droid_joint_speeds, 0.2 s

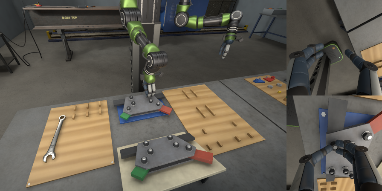R joints -8 19 59 -2 -113 -2, 518 -169 53, 10 0 -100, 98 17 10, 6, tips 0 -12 142, 12 11 144, -12 10 144. L joints 52 -6 108 40 -97 101, 349 452 164, -1 0 -100, 83 -56 0, 55, tips 0 37 146, 12 -35 146, -12 -36 146. Torso joints 843. Base. Camera 1085 -387 537, -73 25 -63, 29 96 4

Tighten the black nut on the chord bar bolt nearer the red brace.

[0.26, -0.14, 0.19, 1.15, 0.32, 1.81, 1.00, 0.000, -0.004, 0.009, 0.000, 0.000, 0.000, 0.000, 0.004, 0.005, 0.00, 0.00, 0.00, 0.00, 0.00, 0.00, 0.56, 0.000, 0.000, 0.000, 0.000, 0.000, 0.000, 0.000, 0.000, 0.000, 0.000, 0.000, 0.000, 0.00]
